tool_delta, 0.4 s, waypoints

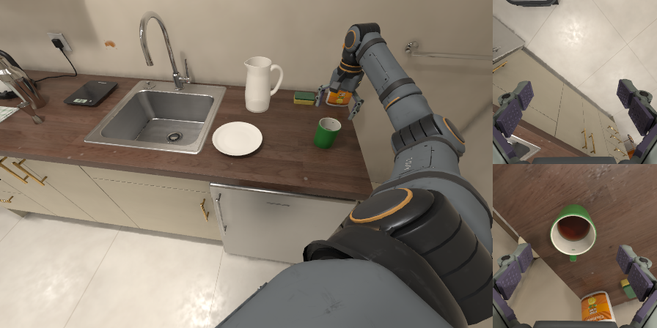R 303 423 599, 0 100 0, -75 0 66, 106. L -479 318 1, 0 100 0, -80 0 -60, 106. Camera 574, 0 76 65, 100 0 0

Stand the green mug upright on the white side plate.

R490498596499500501500 L500500500500500500500
